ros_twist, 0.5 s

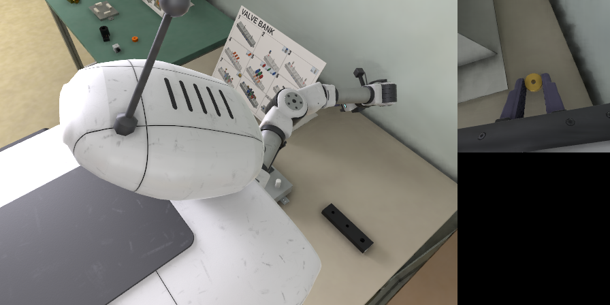R 911 236 56, 5 69 -72, 100 -7 0, 25. Base. Camera 65 -234 937, 36 48 -80, 80 -60 0

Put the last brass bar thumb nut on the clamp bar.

twist: {linear: {x: -0.006, y: -0.018, z: 0.034}, angular: {x: 0.00, y: 0.00, z: -0.02}}
gripper: {position: 0.000}
cmd_vel: {linear: {x: 0.000, y: 0.000}, angular: {z: 0.000}}
